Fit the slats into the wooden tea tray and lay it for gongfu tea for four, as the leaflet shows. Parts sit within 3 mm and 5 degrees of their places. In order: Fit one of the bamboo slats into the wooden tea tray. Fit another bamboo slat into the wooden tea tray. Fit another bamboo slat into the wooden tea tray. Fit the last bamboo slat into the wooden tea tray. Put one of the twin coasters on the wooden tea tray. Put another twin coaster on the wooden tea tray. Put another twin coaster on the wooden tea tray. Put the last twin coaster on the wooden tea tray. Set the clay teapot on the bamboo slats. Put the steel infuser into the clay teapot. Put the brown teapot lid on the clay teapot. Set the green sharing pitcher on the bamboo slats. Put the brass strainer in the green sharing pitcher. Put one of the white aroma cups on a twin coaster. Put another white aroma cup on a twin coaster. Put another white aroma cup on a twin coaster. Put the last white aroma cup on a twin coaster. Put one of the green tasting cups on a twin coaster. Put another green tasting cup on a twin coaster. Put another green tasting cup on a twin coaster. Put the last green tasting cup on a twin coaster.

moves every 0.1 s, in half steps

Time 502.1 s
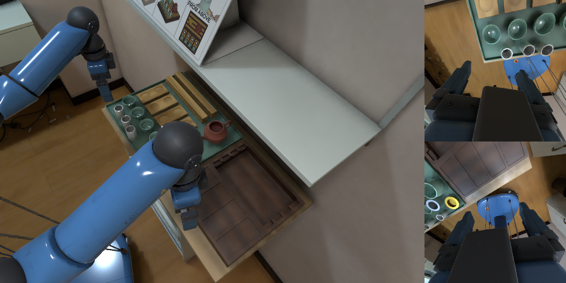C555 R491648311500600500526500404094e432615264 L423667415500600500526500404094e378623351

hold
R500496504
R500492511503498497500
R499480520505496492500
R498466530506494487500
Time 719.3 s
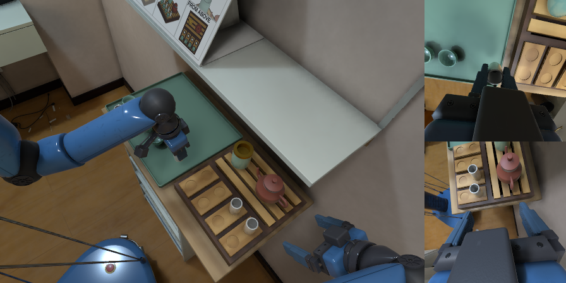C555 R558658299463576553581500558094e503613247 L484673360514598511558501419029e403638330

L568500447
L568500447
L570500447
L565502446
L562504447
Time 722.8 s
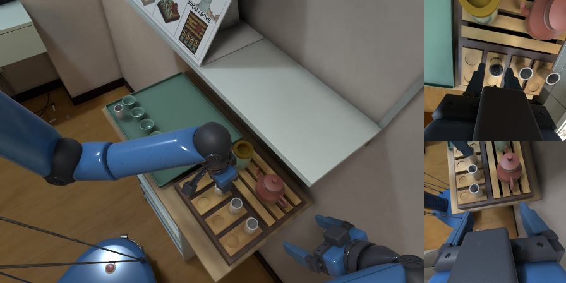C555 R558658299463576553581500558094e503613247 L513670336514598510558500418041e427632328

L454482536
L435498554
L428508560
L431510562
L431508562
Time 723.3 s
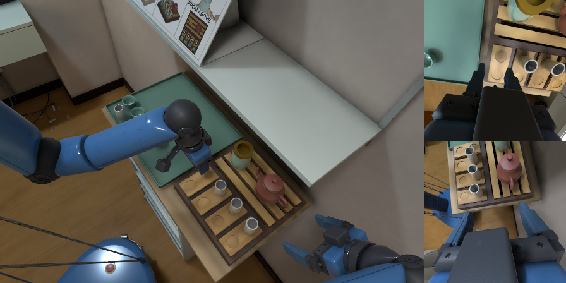C555 R558658299463576553581500558094e503613247 L497669350515598510558500418041e414636330

L430508564501498502500
L429508562
L429508562
L429506567
L426506570
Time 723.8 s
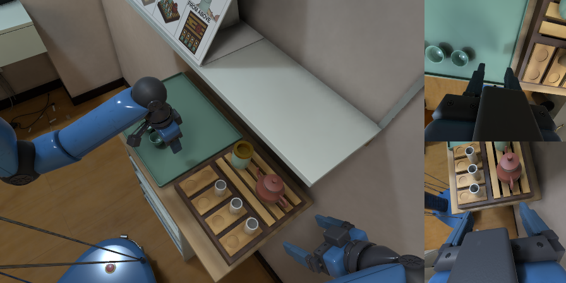C555 R558658299463576553581500558094e503613247 L477671368514599510558500419041e400638330

L426508566
L427510561
L427512561
L427514561
L427510561
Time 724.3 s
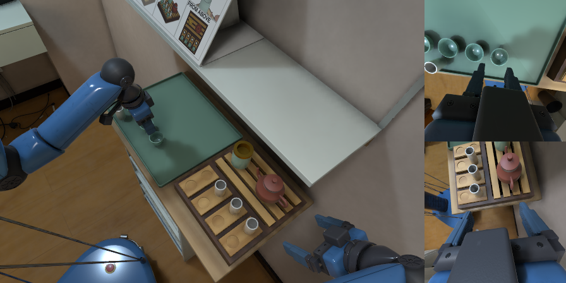C555 R558658299463576553581500558094e503613247 L456674385514599510558500419041e393638326

L427504563
L428504560
L432504559
L438508557
L447514554
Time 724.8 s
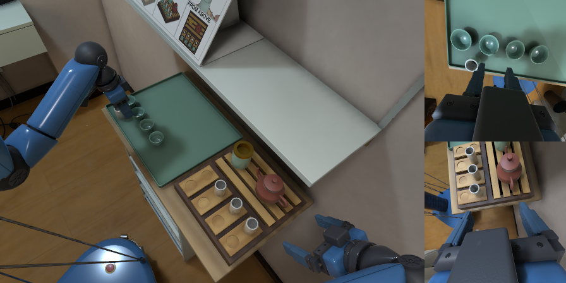C555 R558658299463576553581500558094e503613247 L437676401514598510558500419041e394638327

L461518544
L473520531
L484516521
L490512514
L496506508500498500500
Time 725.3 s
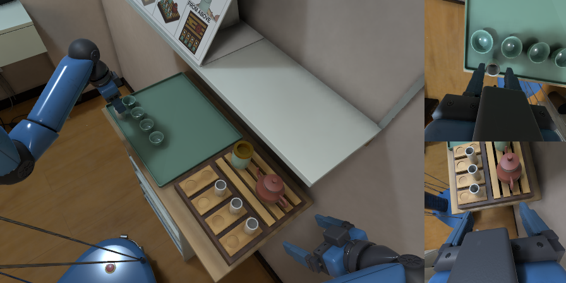C555 R558658299463576553581500558094e503613247 L430681410514599510558500419041e395638330

hold
L500500500
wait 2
L500504500
L498510501
L498516501
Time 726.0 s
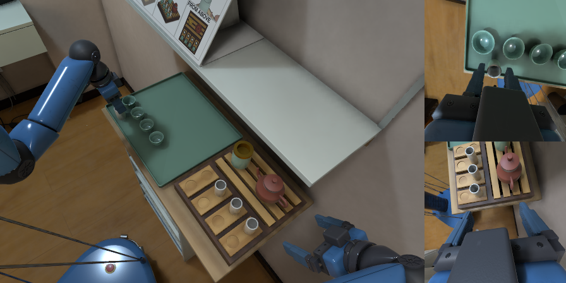C555 R558658299463576553581500558094e503613247 L430682410514599510559500419041e395638330

L498520501500502500500
L498524501
L498522501
L498516501
L498510501
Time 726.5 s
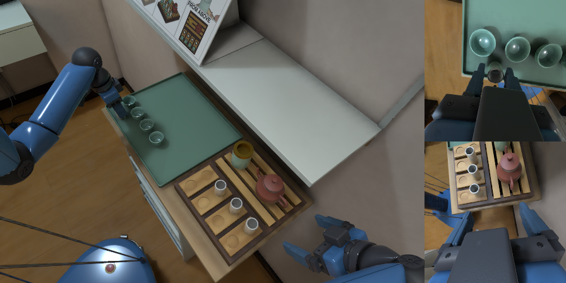C555 R558658299463576553581500558094e503613247 L430688410514599510558500419041e395638329

hold
hold
L500500500502500499497
hold
hold
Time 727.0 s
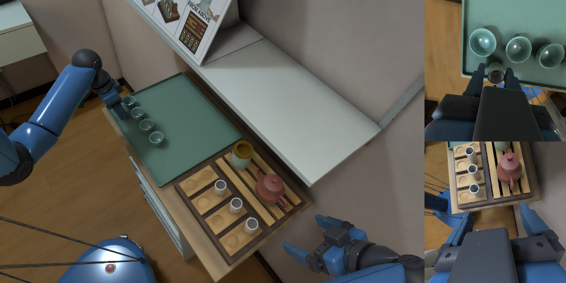C555 R558658299463576553581500558094e503613247 L429689410514598511558500419041e394638329

hold
L500500500500500500497
hold
L500498500500500500497
hold
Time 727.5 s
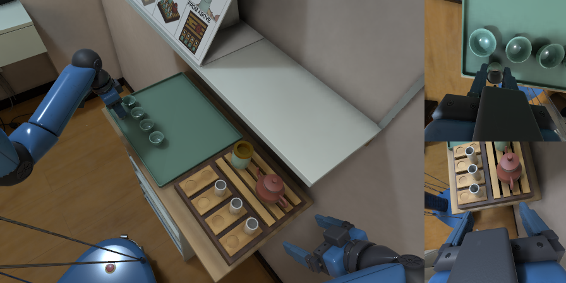C555 R558658299463576553581500558094e503613247 L430689410514598511558500419032e394638329

L500500500500500500497
hold
L500500500500500500497
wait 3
L500494500
L500486500
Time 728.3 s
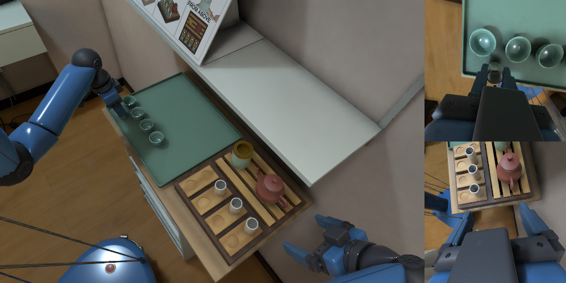C555 R558658299463576553581500558094e503613247 L430688410514598511558500419030e394638329

L502470499
L503456497
L509446490
L518446480
L536464465
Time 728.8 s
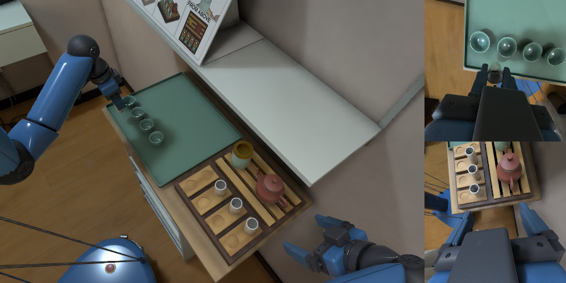C555 R558658299463576553581500558094e503613247 L433675407514598511559501419030e395638330

L555484452
L564494447
L567496445
L568496443
L568498443
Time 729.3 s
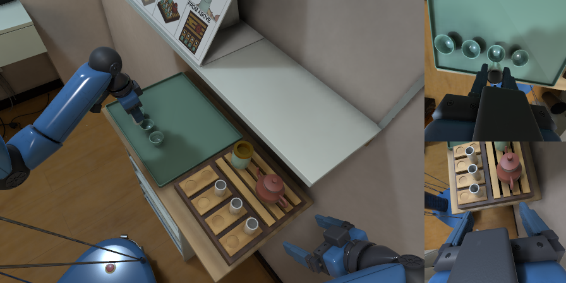C555 R558658299463576553581500558094e503613247 L451674392514598511559501419030e394638327

L569498445
L570498447
L569500445
L568502443
L567502445
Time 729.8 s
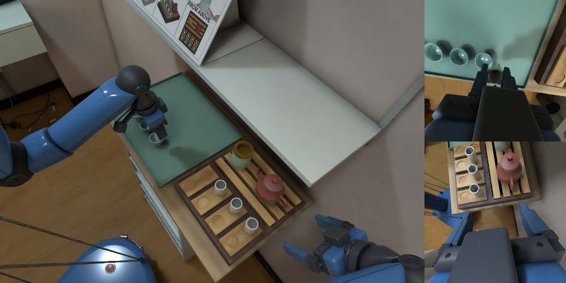C555 R558658299463576553581500558094e503613247 L470674377514598511559501419030e397638329

L567504445
L565500446
L564496447
L564496449
L564498449
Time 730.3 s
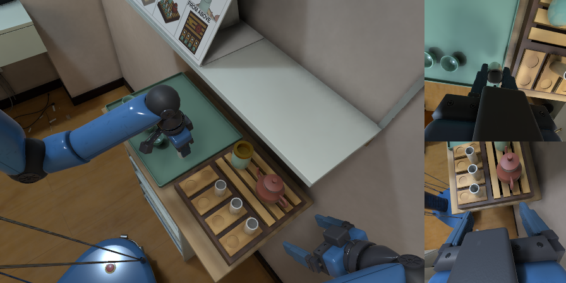C555 R558658299463576553581500558094e503613247 L488674362514598511559501419030e406637331

L564500447
L560500448
L554500457
L545502466
L530506476
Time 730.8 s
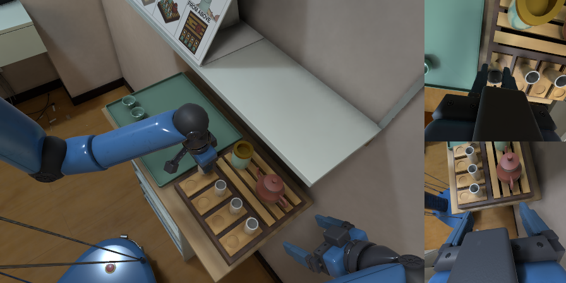C555 R558658299463576553581500558094e503613247 L503674350514598511558501419030e417635331

L518510485
L512512491
L506512493
L503506497
hold
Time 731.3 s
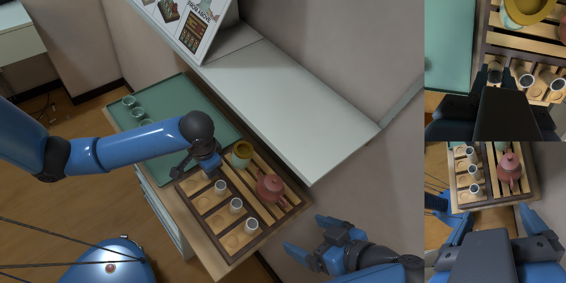C555 R558658299463576553581500558094e503613247 L506677348514598511558501419030e419634330

hold
L498500501
L498502501
L498506501
L498506501
L498504501
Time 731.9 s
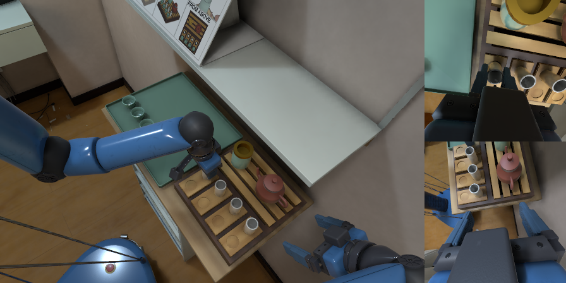C555 R558658299463576553581500558094e503613247 L505678348514598511558500419030e419634330

L500504500
L500502500
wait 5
L498500501500500500511
hold
hold
hold
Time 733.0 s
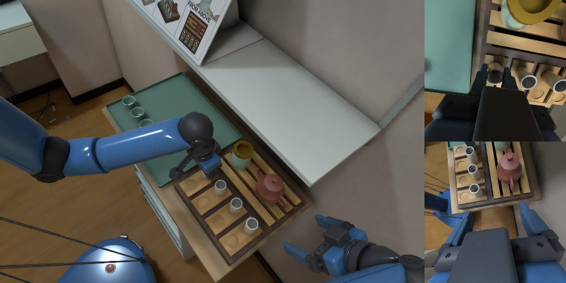C555 R558658299463576553581500558094e503613247 L505679348514598511558501419038e419634330

L500500500
hold
hold
hold
L502490499
L502480499
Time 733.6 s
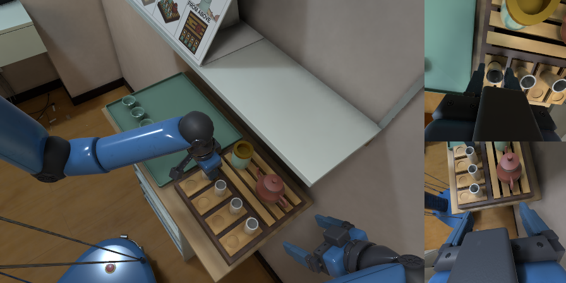C555 R558658299463576553581500558094e503613247 L505677348514598511558500419041e419634330

L500472500
L498466501
L494464507500504500500
L486470514500508500503
L471486526500516500500
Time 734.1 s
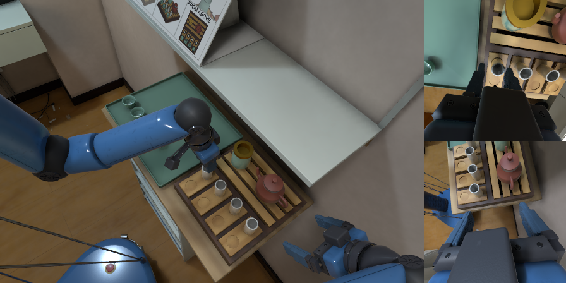C555 R558658299462576553581500558094e503613247 L503669351515598510555500416041e420634331

L457502535500526500506
L453512541500530500500
L454514543500530500504
L454516543501530502500
L455518540501530502500
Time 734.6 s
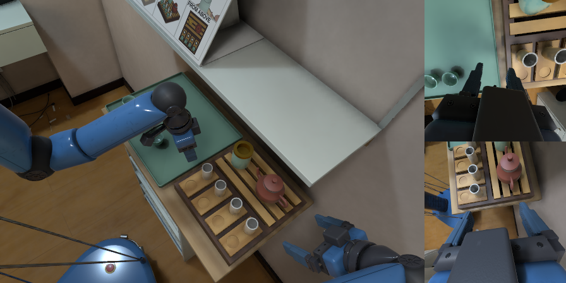C555 R558658299463576553581500558094e503613247 L492672361517598506531500405049e409637332

L456518537500530500500
L454518536500530500505
L454516536500530500500
L454516536501530502500
L452516539501530502500
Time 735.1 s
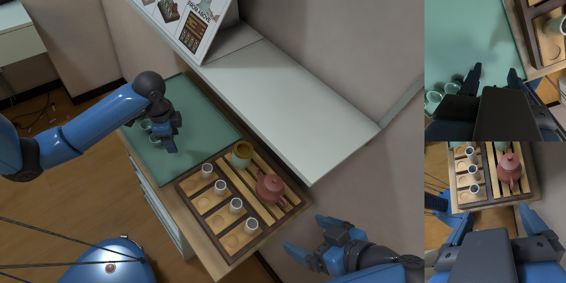C555 R558658299463576553581500558094e503613247 L478677372517599500500500400054e402638331

L452516539500530500504
L456520536500524500500
L457524533500516500500
L466526530500510500500
L475524524
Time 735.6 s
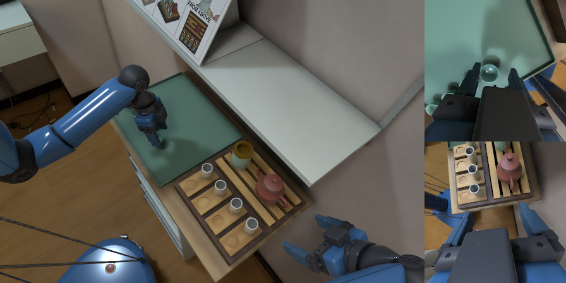C555 R558658299463576553581500558094e503613247 L467684382517598496482499402058e398638331

L481518518503500501500
L485514512
L494506507
hold
hold
hold
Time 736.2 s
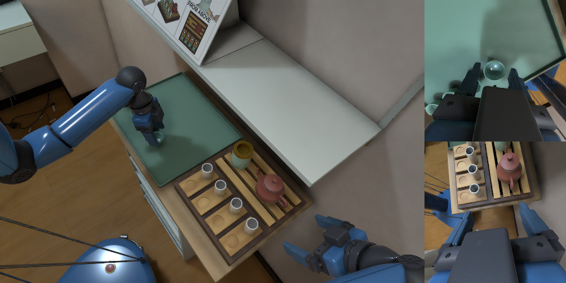C555 R558658299463576553581500558094e503613247 L464686384517599497482500402058e397638330

L498504501
L498508501
L498512501
L498516501
L498518501
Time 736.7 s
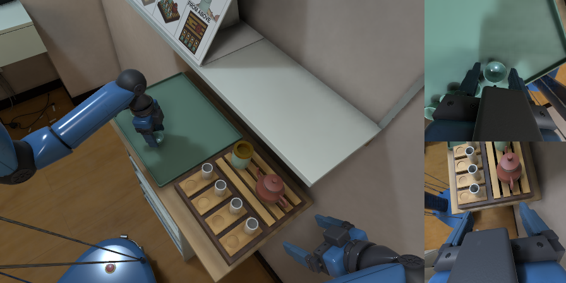C555 R558658299463576553581500558094e503613247 L464689384517599497483500402058e397638330

L498518501
L496514500
L496508500
L500504500
hold
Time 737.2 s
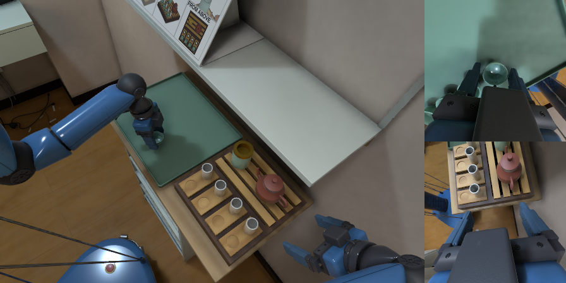C555 R558658299463576553581500558094e503613247 L464692384517599497483500402058e397638330

L500500500
L498500501500500500497
hold
hold
L500498500500500500497
hold
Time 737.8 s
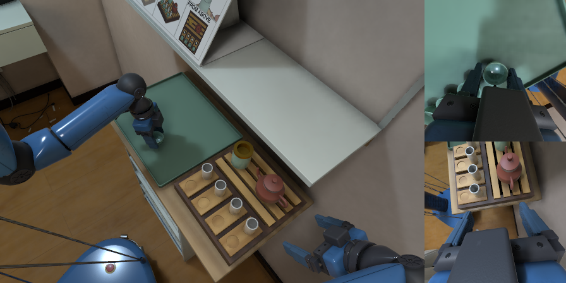C555 R558658299463576553581500558094e503613247 L463692384517599497483500402052e397638330

L500500500500500500497
hold
L500500500500500500497
hold
L500498500500500500497
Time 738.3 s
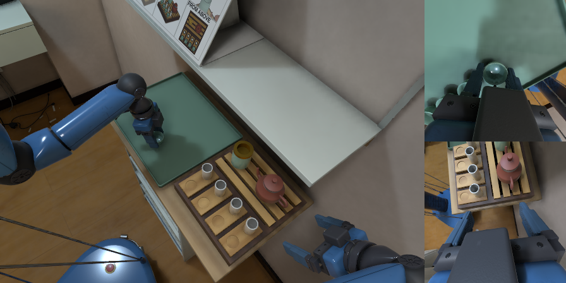C555 R558658299463576553581500558094e503613247 L464692384517599497483500402046e397638330

hold
hold
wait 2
L497494497
L495484493
L495468491
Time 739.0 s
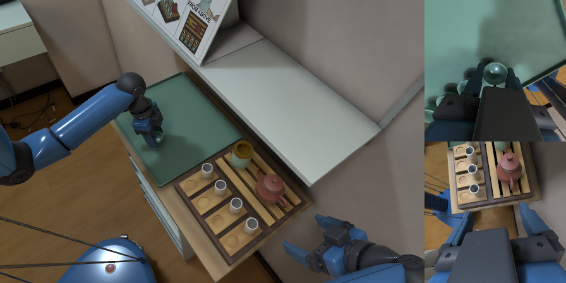C555 R558658299463576553581500558094e503613247 L463691384517599497483500402045e396638329

L496454489
L499446481
L506446470
L523464451
L540484434
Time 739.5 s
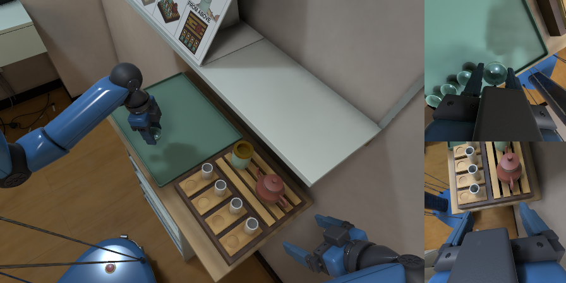C555 R558658299463576553581500558094e503613247 L465678376517599498483500402045e395638328

L548494427
L550498426
L551498424
L550496422
L551498424
